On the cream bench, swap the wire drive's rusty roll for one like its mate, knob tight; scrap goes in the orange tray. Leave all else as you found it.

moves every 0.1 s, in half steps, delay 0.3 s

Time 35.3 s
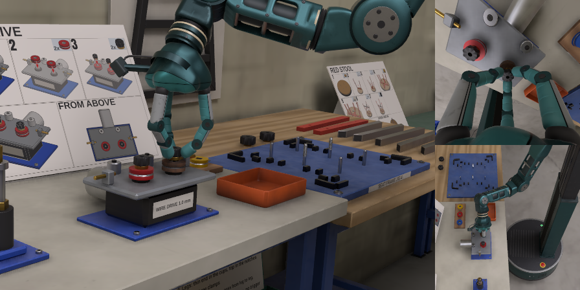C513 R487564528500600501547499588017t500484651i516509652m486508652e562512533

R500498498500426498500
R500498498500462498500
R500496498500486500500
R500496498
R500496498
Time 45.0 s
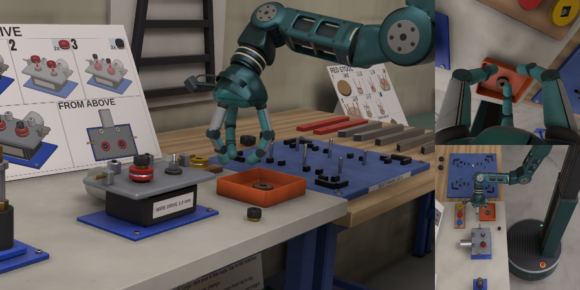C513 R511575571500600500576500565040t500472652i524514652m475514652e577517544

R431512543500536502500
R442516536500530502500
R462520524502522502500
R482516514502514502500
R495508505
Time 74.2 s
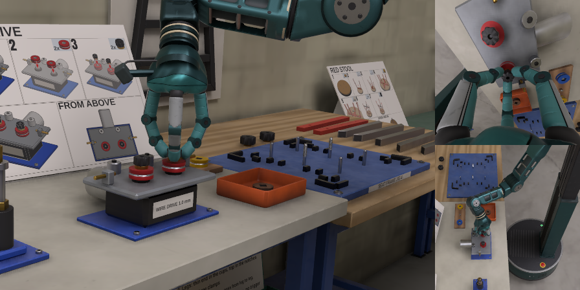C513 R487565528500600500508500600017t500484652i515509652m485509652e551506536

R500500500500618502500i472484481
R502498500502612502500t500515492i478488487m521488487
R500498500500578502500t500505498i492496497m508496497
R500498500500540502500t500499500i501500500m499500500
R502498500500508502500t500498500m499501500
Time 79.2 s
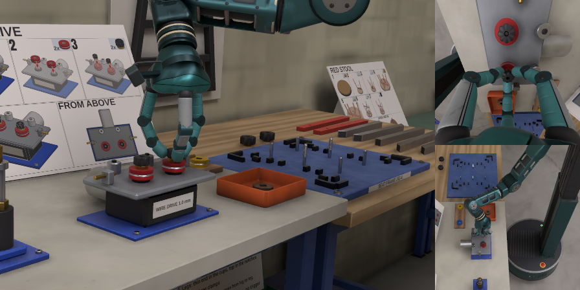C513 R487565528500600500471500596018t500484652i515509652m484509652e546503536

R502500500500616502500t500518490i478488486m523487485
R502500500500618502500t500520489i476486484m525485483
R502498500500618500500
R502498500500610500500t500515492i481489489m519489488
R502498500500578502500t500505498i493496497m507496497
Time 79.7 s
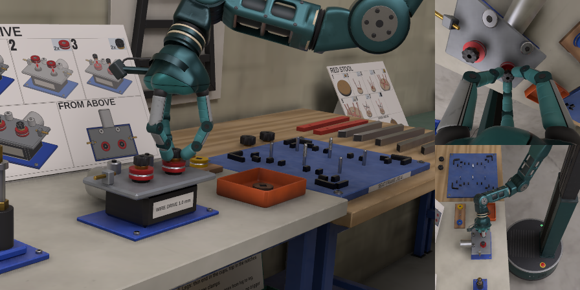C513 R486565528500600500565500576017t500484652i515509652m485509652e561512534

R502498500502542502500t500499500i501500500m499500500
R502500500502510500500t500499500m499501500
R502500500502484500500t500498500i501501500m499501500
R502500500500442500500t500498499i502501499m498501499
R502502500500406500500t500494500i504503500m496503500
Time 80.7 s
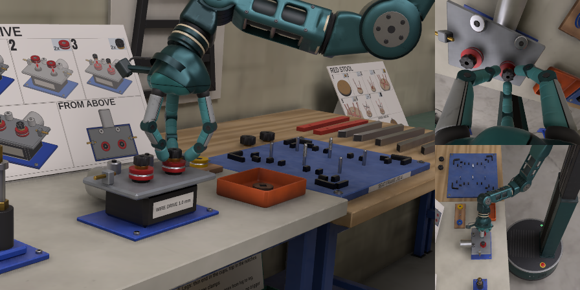C513 R487565528500600500566500575031t500476652i521512652m480512652e565514532

R500498500498390498500t500504500
R500498498498430498500t500504500i496498500m504498500
R500498500500472498500t500504500i496498500m504498500
Rt500504500i496498500m500500501
Rt500504500i500500501m499500500
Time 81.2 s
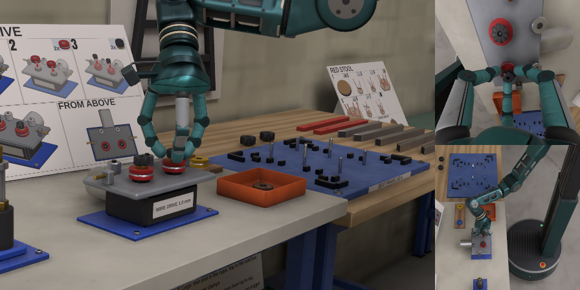C513 R487565528500600499472500596026t500479652i519511652m482510652e549505536

Rt500504501i501500500
Rt500501500i497498499m503498499
R500502500500528500500t500508496i486492493m514492494
R498502502500574502500t500514492i478487487m522488488
R500500502500606502500t500519488i473485482m526485482
R502500502500616500500t500523486i471483479m530483478
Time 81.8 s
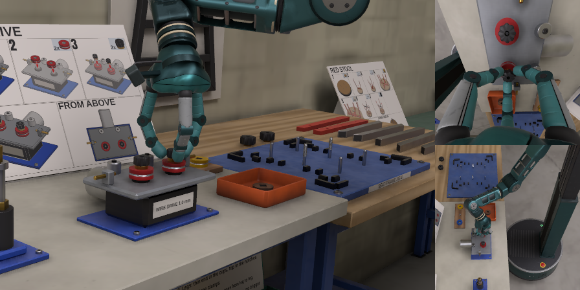C513 R487565528500600500468500595021t500484653i518510653m483510653e546503536

R502500502500618500500t500526483i467481474m533481474
R502498502500618500500t500529480i464479469m536479469
R502498502500620502500t500532477i461477464m539477464
R502498502500618502500t500533475i459476461m541477461
R502498500500594502500t500517490i477487485m523487485
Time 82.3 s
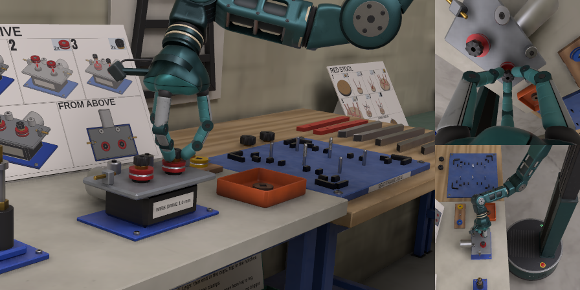C513 R486565528501600500549500587016t500485651i515509652m485508652e560512534

R502498500500556502500t500499500i500500501m501500500
R504498499502520502500i501501500m499500500
R504498499502496502500t500498500i501501500m499501500
R502500500502460500500t500499499i501501499m499501499
R502500500500420498500t500498500i502501500m498501500
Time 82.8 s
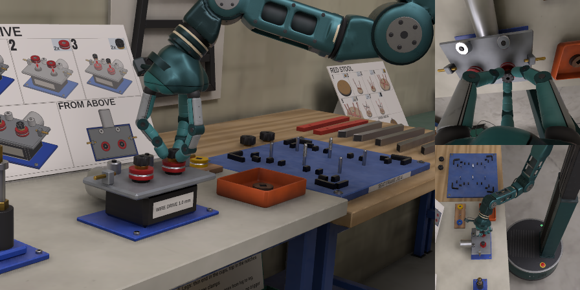C513 R486565528500600499598500521017t500484651i515509652m485509652e569516530

R500500500500392498500t500495500i505503500m496503500
R500500500500384500500t500494500i504502500
R498498500498382502500t500495500m497502500
R498498500498382500500t500498501i500500501m499500501
R496498503500382498500t500503501i496498501m503498501
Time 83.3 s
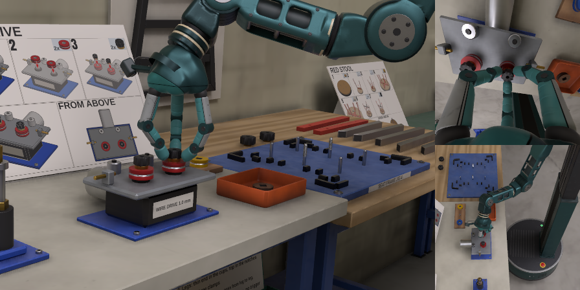C513 R487565528501600500579499562025t500479652i519511652m482510652e566514532

R498500502500384498500i496498500
R498498500500408498500t500505500i495497500m505497500
R500498498498444500500t500505500i495497500m505497500
R500498500500476500500t500505500i495497500m505497500
Rt500505500i494497499m501499499
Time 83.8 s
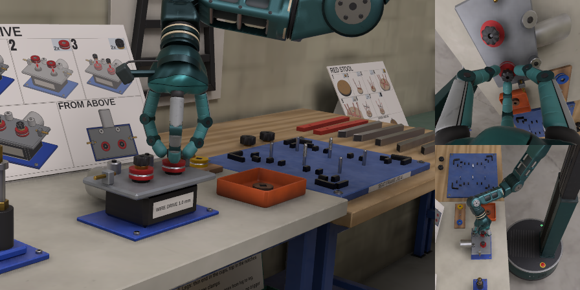C513 R487565528500600500486500599028t500477653i519511653m481511653e550505536

R500500500502506500500t500501500i497498499m503498499
R500502500500512500500t500516492i478487486m522487486
R500502500500540500500t500527484i466480473m535480473
R500500500500580500500t500527482i464480470m536479470
R502500500500608500500t500526484i466480472
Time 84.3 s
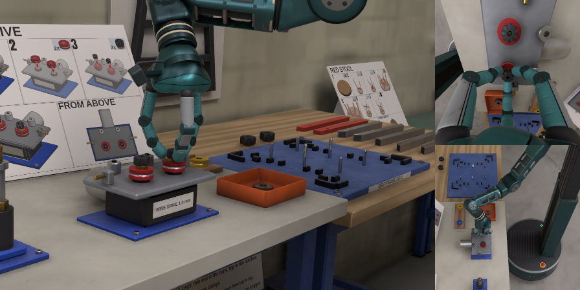C513 R487565528500600500463500593020t500482653i516509654m484509653e545502536

R502500500500618500500t500529481i463479467m539477465
R502500502500618500500t500531478i460477461m542476460
R504500501500618502500t500534474i457476455m545474454
R504500501500618502500i457476456
R504498499500618502500t500532476i459477459m544475457
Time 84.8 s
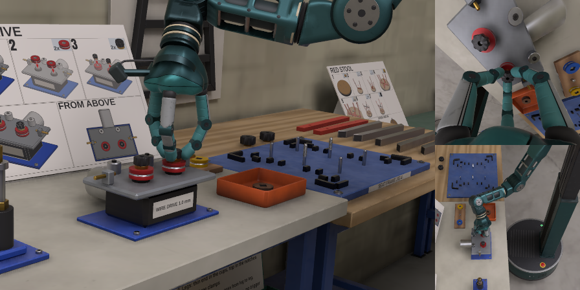C513 R486565528500600500530499595016t500485651i514508652m485509653e557510535

R504498499500594502500t500517491i476487485m525486484
R504498499500556502500t500499500i499500500m501500500
R504498497500520502500t500499500i501500500m499500500
R502500498502496502500t500499500i501501500m499501500
R502500498502460500500t500499499i501500499m499501499
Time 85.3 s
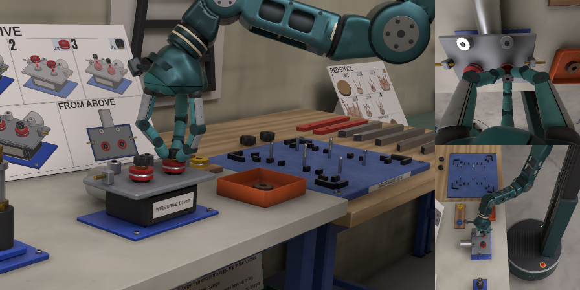C513 R486565528500600500596500527015t500485651i514508652m485509653e569515530

R504500499502418498500t500498499i501501499m498501499
R502500500500390498500t500493500i506503499m495503500
R498500500498382500500t500492500i506504499
R496498501498382500500t500494501i505503500m497502500
R498498502500382500500t500498501i501501501m501499500
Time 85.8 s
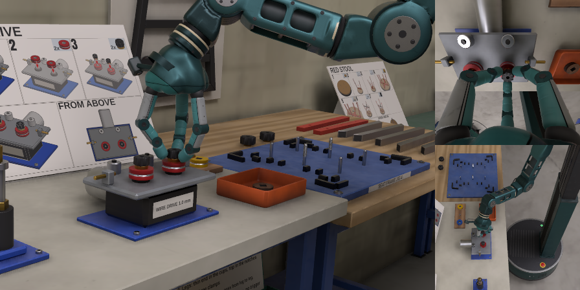C513 R487565528500600501590499544022t500481651i517510653m483510652e568515531

R498498502500382500500t500503501i497498501m505497500
R498500500500382500500
R500498498498406498500t500505500i495497500m505497500
R500498498498444498500t500505500i495497500m505497500
R500500502500478498500t500505500i495497500m501499500
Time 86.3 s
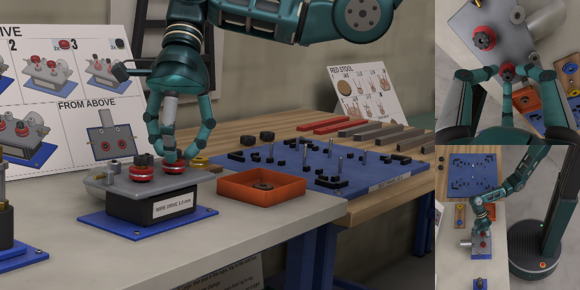C513 R487565528499600501507499600033t500474652i522512653m480511653e554508535

Rt500505500i495497500m501500499
R500500500502506500500t500505500i499499499
R500500500500512500500t500503500
R500502500500540500500t500515492i478487487m522487487
R500502502500580500500t500528482i462478470m538478470
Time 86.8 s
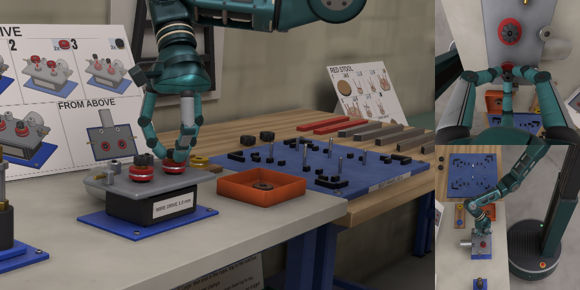C513 R487565528500600499461501592021t500481653i516509654m483510653e545502536

R500500502500608500500t500529480i462478468m538478468
R502500502500618500500t500529480i462478467m538478467
R502500502500618500500t500532477i459477462m541476462
R504500501500618502500t500534474i457475456m544475456
R504500501500618502500
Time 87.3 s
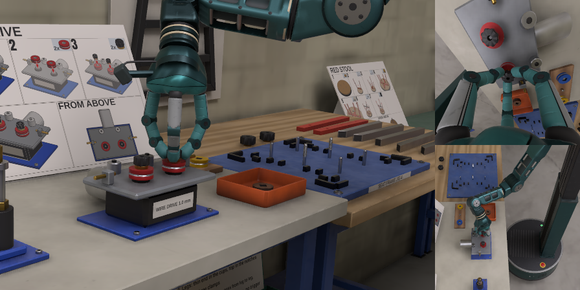C513 R486565528500600500510500600016t500485652i514508652m485509652e553508535

R506498501500618500500t500532477i458476460m543476459
R506498499500594500500t500517491i476487485m524486485
R504498499500558502500t500499500i499500500m501500500
R506498499500522502500i501500500m499500500
R505500497502498500500t500498500i501501500m499500500
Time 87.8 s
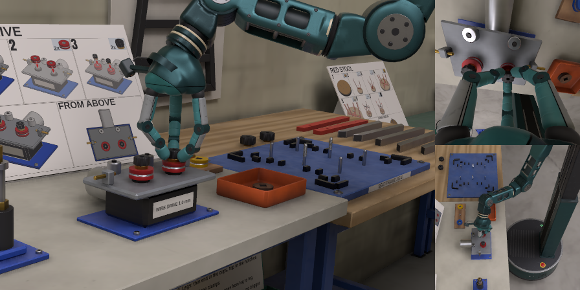C513 R486565528500600500591500542015t500486651i514508652m485509652e567515531

R504502497502480500500t500499499i501501499m499500499
R502502498502468500500t500499499i502501499m498501499
R502500500500462500500t500494500i506503499m496503500
R502500500500460500500t500493500i506504499
R500500500500460500500t500494501i505503500
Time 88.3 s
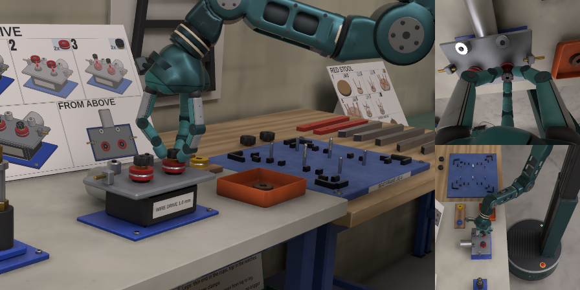C513 R486565528499600500597500524021t500482652i516509653m483510653e569516530

R500500500500460500500t500498501i501501501
R500500502500442498500
R500500502500414498500t500501500
R498500500500392500500
R498498500498384500500m501500500
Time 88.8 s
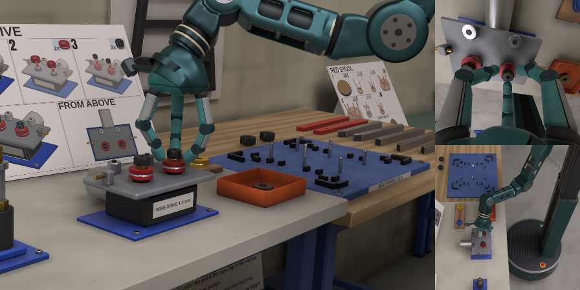C513 R487565528499600500583500556034t500474652i522513652m479512653e567515531

R498498500500382500500t500505500i495497500m504497500
R498500500500382500500
R500500498500410498500i495497500m505497500
R500498500498456498500t500505500i495497500m505497500
Rt500505500i495497500m505497500
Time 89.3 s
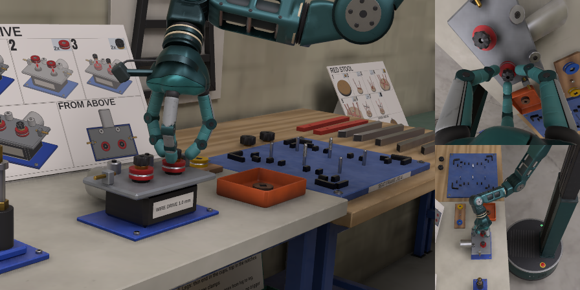C513 R487565528499600500507500600031t500476652i521512653m480512653e554508535

Ri499499499m500500499
Rt500508497i488493494m512493494
R500500500502530500500t500522487i470483478m529483479
R498500500502574500500t500534475i457475459m541476461
R500500502500606500500t500536473i456475455m543475456
